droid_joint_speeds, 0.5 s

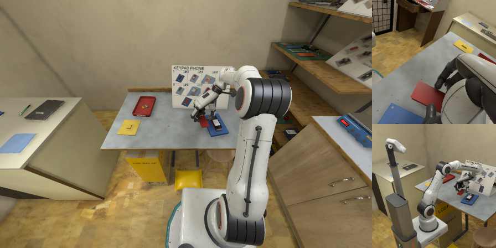R joints 3 31 85 -3 109 -147, 553 80 67, -21 -5 -98, -27 96 1, 24, tips 24 36 155, 24 98 156, 9 64 89, -15 60 80, -31 59 72. Torso joints 489. Base. Head 3 49. Camera 20 161 650, 65 3 -76, 5 -100 0

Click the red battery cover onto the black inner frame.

[0.24, 0.18, -0.25, -0.23, 0.24, -0.29, 0.94, 0.000, 0.000, 0.000, 0.000, 0.000, 0.000, 0.000, 0.000, 0.000, 0.000, 0.000, 0.000, 0.000, 0.000, 0.000, 0.000, 0.000, 0.000, 0.000, 0.00, 0.00]
